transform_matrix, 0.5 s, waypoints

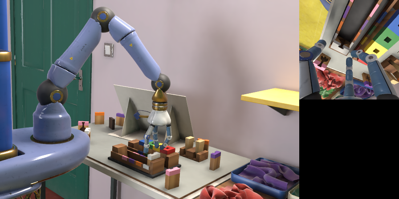R 370 -266 118, 0 -3 -100, 100 1 0, 49, tips 0 -71 147, 12 7 147, -11 7 147. Base. Camera -635 -1109 574, 73 65 -20, 68 -74 6
matrix: -0.010 1.000 0.001 0.370 1.000 0.010 -0.026 -0.266 -0.026 0.001 -1.000 0.118; gripper: 0.049; thumb: 0.000 -0.071 0.147; index: 0.012 0.007 0.147; middle: -0.011 0.007 0.147
base: 0.000 0.000 0.000

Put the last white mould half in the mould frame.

matrix: -0.123 0.992 -0.008 0.375 0.992 0.123 -0.026 -0.186 -0.025 -0.011 -1.000 0.142; thumb: 0.000 -0.070 0.147
